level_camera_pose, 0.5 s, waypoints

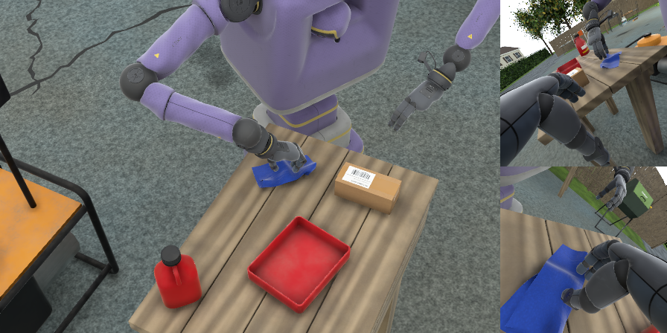R 12 1268 1095, 0 100 -1, 97 0 25, 32, tips 27 16 105, 26 63 106, 7 63 106. L 335 1245 1239, -35 94 -4, 60 25 76, 83, tips 17 11 104, 26 -92 107, 7 -92 107. Camera 2112, -5 75 66, 100 6 0
R503817524500600499597500525032t500500500i500500500m500500500 L584811560465594496560525576083t500500500i500500500m500500500

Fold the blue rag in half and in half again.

R503821526504600492597498525032
